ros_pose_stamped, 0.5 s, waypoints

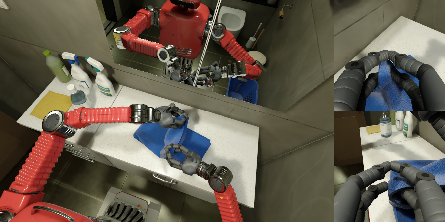R 473 -182 186, 25 90 -35, 96 -28 -3, 0, tips 18 -3 147, 18 7 148, -18 8 145, -18 -8 145. L 633 -195 217, 47 -68 -56, -82 -57 0, 0, tips 19 4 147, 18 -6 148, -18 -8 148, -18 8 148. Camera 257 -206 922, 48 11 -87, 32 -95 5
right_pose: {position: {x: 0.4732, y: -0.1820, z: 0.1855}, orientation: {x: -0.664, y: -0.484, z: -0.448, w: 0.352}}
right_gripper: {position: 0.0000}
right_thumb: {thumb_x: 0.0185, thumb_y: -0.0025, thumb_z: 0.1472}
right_index: {index_x: 0.0184, index_y: 0.0066, index_z: 0.1479}
right_middle: {middle_x: -0.0184, middle_y: 0.0076, middle_z: 0.1452}
right_ring: {ring_x: -0.0184, ring_y: -0.0083, ring_z: 0.1452}
left_pose: {position: {x: 0.6331, y: -0.1950, z: 0.2169}, orientation: {x: 0.784, y: -0.407, z: 0.416, w: 0.219}}
left_gripper: {position: 0.0000}
left_thumb: {thumb_x: 0.0185, thumb_y: 0.0035, thumb_z: 0.1465}
left_index: {index_x: 0.0184, index_y: -0.0055, index_z: 0.1482}
left_middle: {middle_x: -0.0184, middle_y: -0.0079, middle_z: 0.1476}
left_ring: {ring_x: -0.0184, ring_y: 0.0075, ring_z: 0.1477}

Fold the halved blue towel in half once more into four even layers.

right_pose: {position: {x: 0.4631, y: -0.2331, z: 0.1353}, orientation: {x: -0.640, y: -0.481, z: -0.466, w: 0.377}}
right_thumb: {thumb_x: 0.0185, thumb_y: 0.0250, thumb_z: 0.1292}
right_index: {index_x: 0.0184, index_y: -0.0314, index_z: 0.1209}
right_middle: {middle_x: -0.0184, middle_y: -0.0244, middle_z: 0.1243}
right_ring: {ring_x: -0.0184, ring_y: 0.0240, ring_z: 0.1249}
left_pose: {position: {x: 0.6203, y: -0.2322, z: 0.1785}, orientation: {x: 0.780, y: -0.414, z: 0.413, w: 0.223}}
left_thumb: {thumb_x: 0.0185, thumb_y: -0.0216, thumb_z: 0.1305}
left_index: {index_x: 0.0184, index_y: 0.0342, index_z: 0.1194}
left_middle: {middle_x: -0.0184, middle_y: 0.0321, middle_z: 0.1202}
left_ring: {ring_x: -0.0184, ring_y: -0.0315, ring_z: 0.1209}
